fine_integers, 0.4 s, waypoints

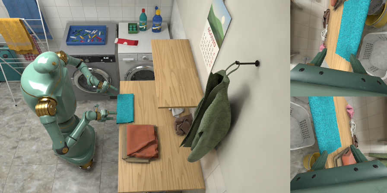R 466 -118 943, 86 25 -43, 44 4 90, 73. L 467 126 943, 86 -26 -43, -44 4 -90, 73. Base. Camera 615 -1070 2450, 6 60 -80, 100 -6 3
46623,-11761,94310,14207,17401,11611,7262,46684,12572,94322,-14152,17420,-11653,7299,0,0,0

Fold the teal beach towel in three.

43103,-11854,85673,11916,15433,12974,7562,42966,12312,85799,-11838,15464,-12923,7599,-11,1,0
